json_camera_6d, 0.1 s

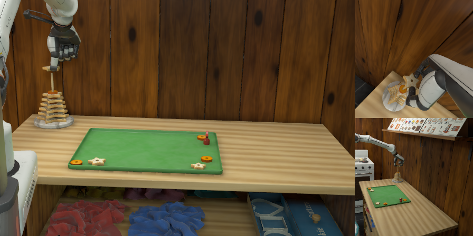R -454 -176 1771, -15 95 27, -11 -29 95, 19, tips 24 39 155, 24 94 156, 9 64 89, -15 61 80, -31 60 73. Base. Camera 573, 3 -96 -29
{"arm": {"position": [-0.454, -0.176, 1.771], "rotation": [-0.983, -0.111, -0.144, -0.106, -0.289, 0.951], "gripper": 0.019, "thumb": [0.024, 0.039, 0.155], "index": [0.024, 0.094, 0.156], "middle": [0.009, 0.064, 0.089], "ring": [-0.015, 0.061, 0.080], "little": [-0.031, 0.060, 0.073]}, "base": [0.000, 0.000, 0.000]}

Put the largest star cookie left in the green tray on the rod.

{"arm": {"position": [-0.453, -0.174, 1.770], "rotation": [-0.983, -0.111, -0.144, -0.107, -0.288, 0.952], "gripper": 0.004, "thumb": [0.025, 0.046, 0.152], "index": [0.025, 0.087, 0.154], "middle": [0.009, 0.064, 0.089], "ring": [-0.015, 0.061, 0.080], "little": [-0.031, 0.060, 0.073]}, "base": [0.000, 0.000, 0.000]}
